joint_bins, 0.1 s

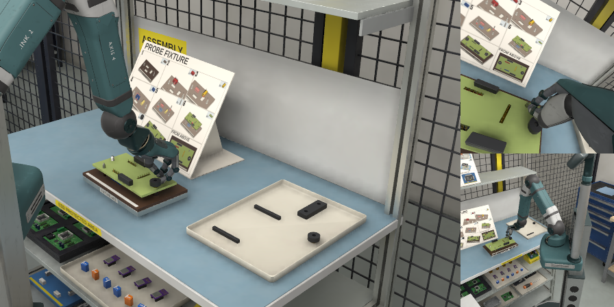R joints 41 37 133 -30 25, 434 -285 916, 25 12 -96, 50 -87 2, 0, tips 24 51 118, 26 57 126, 3 50 123. Torso joints 718. Base. Camera -905 -448 1608, 91 -1 -42, 0 -100 1

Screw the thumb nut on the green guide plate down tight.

128 128 128 128 128 68 127 119 130 129 135 129 127 133 129 128 128 128 128
